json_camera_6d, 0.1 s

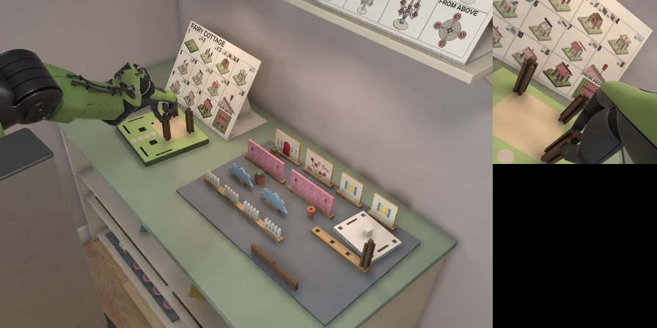R -270 -156 1618, 0 76 65, 84 -35 41, 6, tips 16 31 124, 16 58 125, 7 46 63, -10 43 56. Base. Camera 1859, 1 -77 -64
{"arm": {"position": [-0.270, -0.156, 1.618], "rotation": [-0.543, -0.548, 0.636, 0.840, -0.351, 0.414], "gripper": 0.006, "thumb": [0.016, 0.031, 0.124], "index": [0.016, 0.058, 0.125], "middle": [0.007, 0.046, 0.063], "ring": [-0.010, 0.043, 0.056]}, "base": [0.000, 0.000, 0.000]}

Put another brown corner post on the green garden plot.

{"arm": {"position": [-0.270, -0.155, 1.620], "rotation": [-0.543, -0.551, 0.634, 0.840, -0.346, 0.419], "gripper": 0.000, "thumb": [0.018, 0.050, 0.118], "index": [0.019, 0.040, 0.118], "middle": [0.007, 0.046, 0.063], "ring": [-0.010, 0.043, 0.056]}, "base": [0.000, 0.000, 0.000]}
